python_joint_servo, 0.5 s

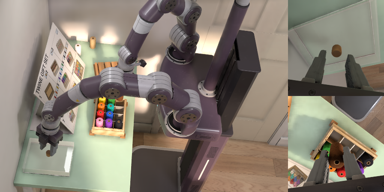R joints -34 10 31 119 -3 20 -9, 301 -31 149, 2 -1 -100, -72 70 -2, 30. L joints 6 51 20 66 -12 38 64, 574 270 84, 9 14 -99, -87 49 -1, 40. Torso joints 735. Base. Camera 335 1106 1522, -7 -63 -77, -99 -4 13
right.servo_j([-0.595, 0.167, 0.539, 2.071, -0.051, 0.355, -0.157])
right.gripper.move(0.030)
left.servo_j([0.101, 0.886, 0.352, 1.143, -0.205, 0.669, 1.116])
left.gripper.move(0.040)
torso.move(0.735)
base.move(0.000, 0.000, 0.000)

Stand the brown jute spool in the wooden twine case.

right.servo_j([-0.781, 0.299, 0.512, 1.916, -0.010, 0.408, -0.009])
right.gripper.move(0.000)
left.servo_j([0.101, 0.886, 0.352, 1.144, -0.205, 0.668, 1.116])
